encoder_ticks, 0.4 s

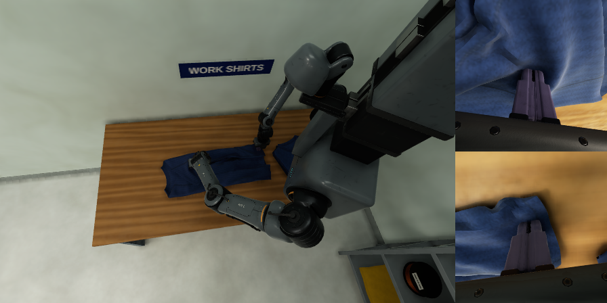R joints 51 55 -118 106 -32 -35 -1, 224 -293 18, 0 0 -100, -79 -61 0, 3. L joints 48 1 -88 44 -33 -38 56, 558 6 23, 39 -1 -92, 75 59 31, 2. Torso joints 610. Base. Camera 243 425 1271, 11 -43 -89, -91 -40 8
2623,2677,708,3254,1679,1650,2041,3,2595,2065,1049,2548,1675,1617,2681,2,610,0,0,2048

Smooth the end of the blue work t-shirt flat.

2626,2660,718,3242,1661,1654,2055,7,2601,2062,1051,2517,1680,1640,2664,6,609,0,0,2048
